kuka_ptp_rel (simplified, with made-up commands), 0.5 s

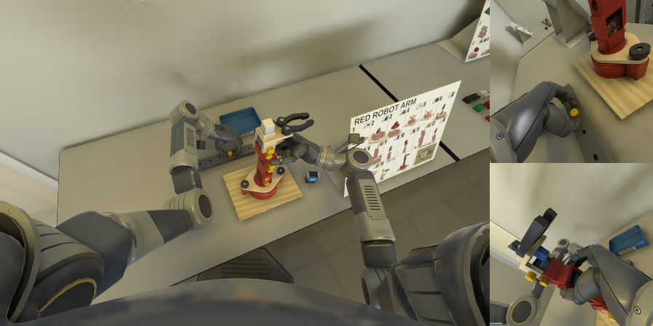R joints 78 18 -80 86 108 -76 0, 399 -54 960, -41 91 1, 91 41 0, 42, tips 15 15 124, 24 72 126, 6 72 125, -10 43 56, -22 42 51. L joints -22 36 41 57 17 -89 -83, 518 75 762, -11 -7 -99, -30 95 -3, 26, tips 15 -27 124, 25 -68 125, 6 -69 125, -10 -42 60, -22 -40 55. Torso joints 596. Base. Head 2 61. Camera 98 1 1439, 48 2 -87, 3 -100 0

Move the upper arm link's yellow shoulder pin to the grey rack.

R: PTP_REL {A1 0.16, A2 -0.07, A3 -0.07, A4 0.07, A5 -0.06, A6 -0.07, A7 0.01}
R: GRIP(27.4)
L: PTP_REL {A1 -1.09, A2 -0.59, A3 -0.33, A4 3.71, A5 0.04, A6 -1.89, A7 1.49}
L: GRIP(17.1)
L: SET_thumb({thumb_x 1.0, thumb_y -13.7, thumb_z -2.1})
L: SET_index({index_x -1.8, index_y 5.5, index_z -1.2})
L: SET_middle({middle_x 0.0, middle_y 6.2, middle_z -0.9})
L: SET_ring({ring_x 0.1, ring_y 0.0, ring_z 1.1})
L: SET_little({little_x 0.2, little_y -0.1, little_z 0.3})
